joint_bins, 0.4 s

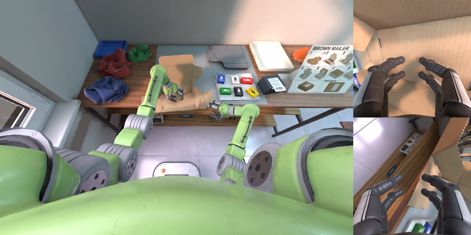R joints 29 -23 51 66 77 -104 -47, 501 -231 8, 45 55 -71, 45 55 71, 39, tips 18 -27 146, 18 28 147, -18 28 147, -18 -28 146. L joints -11 19 31 48 61 -112 -39, 586 -8 26, 1 -42 -91, -1 91 -42, 29, tips 18 22 146, 18 -23 147, -18 -23 147, -18 23 147. Torso joints 700. Base. Head 0 64. Camera 92 0 726, 44 0 -90, 0 -100 0

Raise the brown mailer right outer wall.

113 129 127 126 130 125 125 48 128 137 126 128 116 125 128 117 125 128 139 125 128 128 128 128 128 128 128 82 128 128 128 128 128 128 128 128 128 128 128 128 128 128 128 128 128 128
